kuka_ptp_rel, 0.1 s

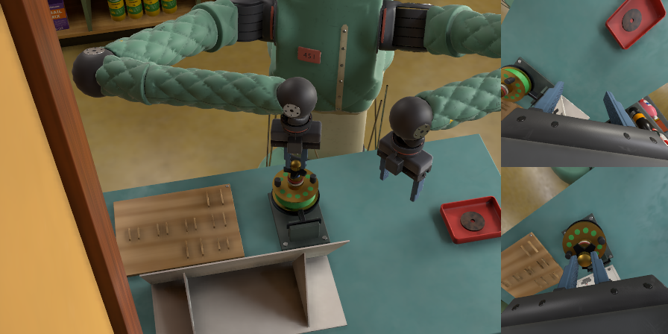R joints 109 34 -86 115 -70 96 -100, 622 -26 170, 0 0 -100, -4 100 0, 24. L joints 127 48 -108 110 116 -91 20, 689 213 203, 0 0 -100, 61 79 0, 75. Torso joints 454. Camera 1808 104 1514, -65 -13 -75, -16 99 -4

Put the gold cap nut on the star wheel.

R: PTP_REL {A1 0.91, A2 -0.02, A3 -1.09, A4 0.00, A5 0.38, A6 -0.75, A7 10.57}
R: GRIP(0.5)
